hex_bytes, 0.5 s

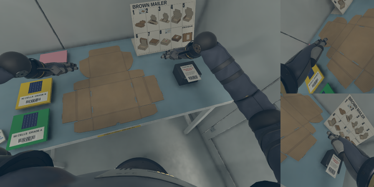R 169 507 455, 5 99 -9, -39 10 92, 28, tips 56 104 74, 27 141 100, 4 153 102, -18 145 97, -39 120 89. L -330 496 358, -1 100 -10, -13 -10 -99, 29, tips 56 -104 74, 27 -143 97, 4 -154 102, -17 -145 98, -39 -120 89. Base. Head 7 58. Camera 1476, 0 85 52, 100 0 0

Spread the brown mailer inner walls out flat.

9AE9FCBC88717F15D1B2E8017FF7FB8008008008008008008008008008008008004DC890C7E79E7F9809B13800800800800800800800800800800800800800800800800800800800800
